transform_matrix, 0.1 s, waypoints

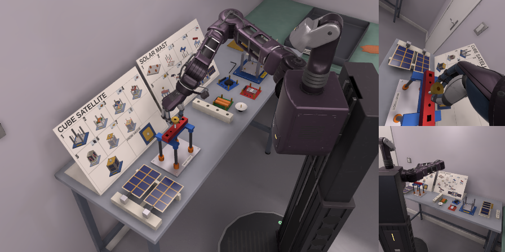R 459 -111 210, 0 0 -100, 86 50 0, 21, tips 13 15 105, 20 50 106, 5 48 104, -8 36 47, -18 35 43. Base. Camera 347 788 1099, 4 -70 -71, -100 -6 0
matrix: -0.504 0.864 0.001 0.459 0.864 0.504 0.002 -0.111 0.001 0.002 -1.000 0.210; gripper: 0.021; thumb: 0.013 0.015 0.105; index: 0.020 0.050 0.106; middle: 0.005 0.048 0.104; ring: -0.008 0.036 0.047; little: -0.018 0.035 0.043
base: 0.000 0.000 0.000

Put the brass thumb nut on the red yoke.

matrix: -0.503 0.864 0.000 0.459 0.864 0.503 0.002 -0.111 0.002 0.001 -1.000 0.206; gripper: 0.006; thumb: 0.014 0.032 0.101; index: 0.018 0.038 0.102; middle: 0.005 0.045 0.103; ring: -0.008 0.035 0.048; little: -0.018 0.034 0.044
base: 0.000 0.001 0.000
